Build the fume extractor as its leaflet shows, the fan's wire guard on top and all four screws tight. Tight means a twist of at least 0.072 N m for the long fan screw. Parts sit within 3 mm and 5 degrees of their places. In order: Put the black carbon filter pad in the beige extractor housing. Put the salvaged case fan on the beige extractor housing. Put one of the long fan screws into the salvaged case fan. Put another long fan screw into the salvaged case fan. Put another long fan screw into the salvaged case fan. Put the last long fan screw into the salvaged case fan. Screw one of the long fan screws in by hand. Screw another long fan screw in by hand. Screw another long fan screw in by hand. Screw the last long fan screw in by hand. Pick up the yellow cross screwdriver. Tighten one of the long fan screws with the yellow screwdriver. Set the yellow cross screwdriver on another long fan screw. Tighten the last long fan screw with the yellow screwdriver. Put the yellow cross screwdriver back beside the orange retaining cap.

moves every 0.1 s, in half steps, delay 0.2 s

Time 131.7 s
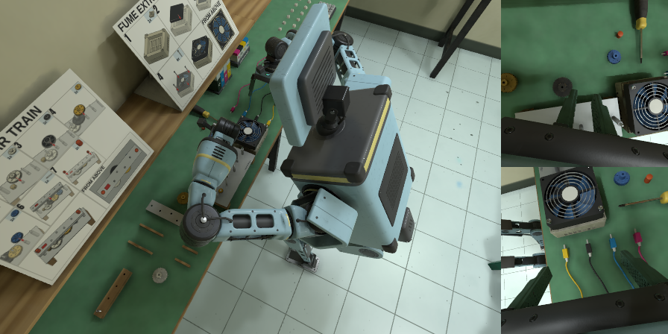C561 R510749466477586455410499544110e592721518 L462740397473592527570500571024e464688306

L448498403500480500500e528522417
L448498403500478500500e533520422
L448498403498478501500
L449498405498480501500
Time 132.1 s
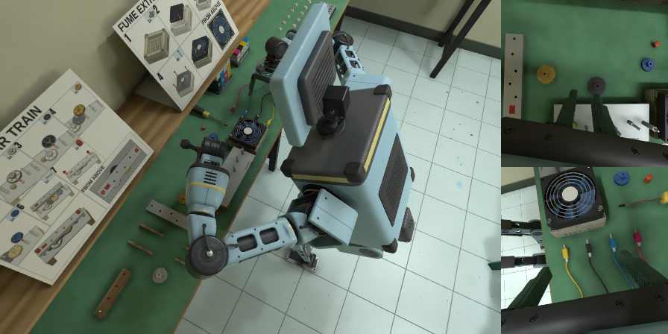C561 R510749466477586455410499544110e592721518 L451740376470593523559499581024e470692287

L450502407500482500500
L448504407500482500500
L449506409498484501500
L450508411498486501500e535516458
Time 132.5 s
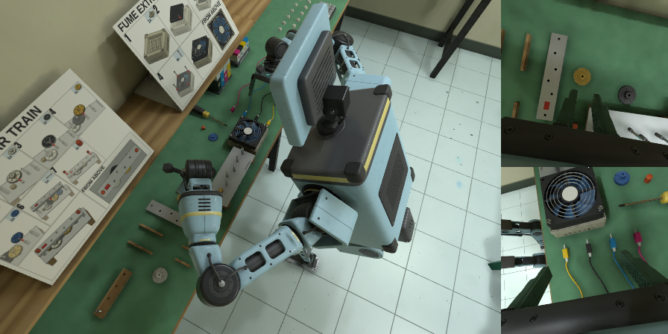C561 R510749466477586455410499544110e592721518 L441739358467593518548500588024e477698271

L448512412500486500500
L448512412500486500500
L450514411500486500500
L450514411500486500500
